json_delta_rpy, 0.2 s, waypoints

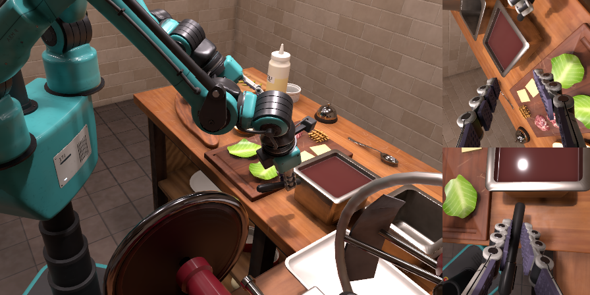R 684 -64 128, 20 42 -88, 58 -78 -24, 14. L 603 49 225, 73 2 -68, -67 -17 -73, 50. Camera 641 -781 679, -13 82 -56, 98 19 5

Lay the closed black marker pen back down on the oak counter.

{"right": {"position": {"x": 22.6, "y": -28.3, "z": -33.5}, "rotation": {"roll": -3.8, "pitch": -8.5, "yaw": -3.7}, "grip": 0.00}, "left": {"position": {"x": -3.0, "y": 21.0, "z": 6.5}, "rotation": {"roll": -7.0, "pitch": 2.5, "yaw": 3.4}}}
